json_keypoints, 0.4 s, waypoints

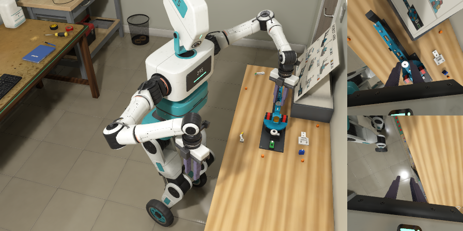R 400 -420 1064, 0 0 -100, 98 -17 0, 35. L 454 263 981, 0 0 -100, 100 -9 0, 31. Base. Camera 882 -1102 2110, -47 58 -67, 79 61 -4
{"right": {"points": [399.4, -420.3, 1183.7, 372.5, -415.3, 1063.7, 426.9, -424.9, 1063.8]}, "left": {"points": [454.2, 263.5, 1101.0, 479.9, 260.6, 981.1, 429.0, 265.2, 980.9]}, "base": [0.0, 0.0, 0.000]}

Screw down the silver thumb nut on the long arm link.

{"right": {"points": [399.5, -420.5, 1183.8, 372.6, -415.5, 1063.7, 427.0, -425.1, 1063.9]}, "left": {"points": [453.9, 262.1, 1098.4, 476.6, 274.5, 978.4, 431.5, 250.5, 978.3]}, "base": [-0.1, 0.0, 0.000]}
